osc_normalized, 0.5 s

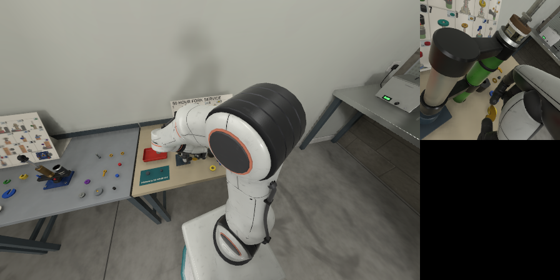R 466 25 876, -1 0 -100, 28 -96 0, 19, tips 24 38 155, 24 93 157, 9 64 89, -14 61 80, -31 59 72. Base. Head -23 48. Camera 14 126 1521, 62 -26 -74, -39 -92 0

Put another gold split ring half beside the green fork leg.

[-0.020, 0.014, -0.619, -0.005, -0.011, 0.025, 0.93, 0.000, 0.000, 0.000, 0.000, 0.000, 0.000, 0.000, 0.000, 0.000, 0.000, 0.000, 0.000, 0.000, 0.000, 0.000, 0.000, 0.000, 0.000, 0.000, 0.000]
